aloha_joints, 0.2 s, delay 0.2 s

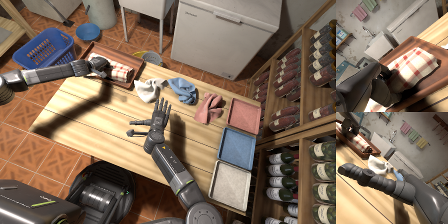R joints 104 62 -123 116 29 -40 79, 511 -253 78, 25 4 -97, 95 17 26, 96, tips 123 4 33, 27 143 97, 4 156 99, -18 145 98, -39 126 82. L joints 84 21 -100 59 51 -45 60, 700 142 33, 15 1 -99, -99 -1 -15, 40, tips 19 -15 125, 21 -71 126, 3 -70 126, -13 -68 121, -27 -63 109. Torso joints 330. Base. Camera 245 -333 858, 39 5 -92, 34 -94 9
[1.462, 0.369, -1.749, 1.036, 0.883, -0.787, 1.053, 0.42, 0.019, -0.015, 0.125, 0.021, -0.071, 0.126, 0.003, -0.070, 0.126, -0.013, -0.068, 0.121, -0.027, -0.063, 0.109, 1.811, 1.089, -2.151, 2.033, 0.498, -0.702, 1.387, 1.00, 0.123, 0.004, 0.033, 0.027, 0.143, 0.097, 0.004, 0.156, 0.099, -0.018, 0.145, 0.098, -0.039, 0.126, 0.082, 0.330, 0.000, 0.000, 0.000]

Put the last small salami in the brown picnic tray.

[1.464, 0.359, -1.743, 1.011, 0.901, -0.782, 1.030, 0.26, 0.018, -0.050, 0.116, 0.020, -0.052, 0.121, 0.004, -0.060, 0.123, -0.012, -0.064, 0.120, -0.027, -0.063, 0.109, 1.811, 1.089, -2.151, 2.033, 0.498, -0.702, 1.387, 1.00, 0.123, 0.004, 0.033, 0.027, 0.143, 0.097, 0.005, 0.157, 0.098, -0.017, 0.144, 0.098, -0.039, 0.126, 0.081, 0.330, 0.000, 0.000, 0.000]
